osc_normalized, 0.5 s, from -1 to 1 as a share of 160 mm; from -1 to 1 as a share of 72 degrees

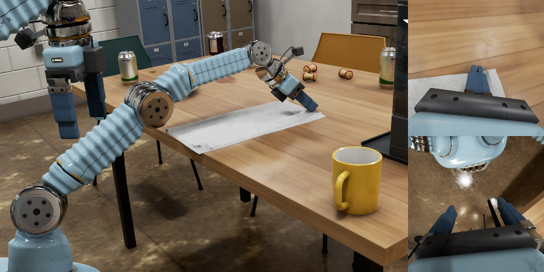R 312 13 207, 0 0 -100, 0 100 0, 94. L 660 662 20, 65 26 -72, 38 -93 0, 2. Camera 680 -667 439, -23 91 -35, 97 21 -8

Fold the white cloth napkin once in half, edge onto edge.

[0.000, 0.000, 0.000, 0.000, 0.000, 0.000, -1.00, 0.009, -0.007, 0.049, 0.000, 0.000, 0.000, 0.90]
